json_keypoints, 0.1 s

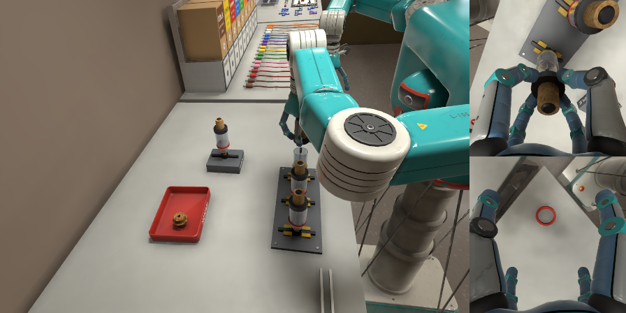R 307 -270 96, 0 0 -100, 4 100 0, 126, tips 0 -73 123, 72 0 123, 0 72 123, -72 0 123. L 397 108 150, -1 0 -100, 23 97 0, 31, tips 0 23 122, 22 0 122, 0 -22 122, -23 0 122. Base. Camera 425 689 564, 19 -76 -63, -98 -16 -10
{"right": {"points": [306.7, -270.4, 215.5, 304.4, -343.1, 95.3, 309.6, -197.0, 95.7], "thumb": [0.0, -72.6, 123.2], "index": [72.4, 0.0, 123.3], "middle": [0.0, 72.4, 123.3], "ring": [-72.4, 0.0, 123.3]}, "left": {"points": [397.5, 108.2, 270.4, 402.7, 133.3, 150.4, 390.7, 83.3, 150.4], "thumb": [0.0, 22.6, 121.5], "index": [22.1, 0.0, 121.6], "middle": [0.0, -22.2, 122.0], "ring": [-22.7, 0.0, 121.6]}, "base": [0.0, 0.0, 0.000]}

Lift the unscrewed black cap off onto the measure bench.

{"right": {"points": [306.7, -270.5, 215.5, 304.4, -343.1, 95.3, 309.6, -197.1, 95.7]}, "left": {"points": [403.4, 114.1, 281.6, 408.6, 131.7, 161.6, 396.6, 96.7, 161.6], "thumb": [0.0, -8.6, 99.9], "index": [-18.7, 0.0, 88.7], "middle": [0.0, 19.8, 87.0], "ring": [18.2, 0.0, 88.7]}, "base": [0.3, 0.0, 0.000]}
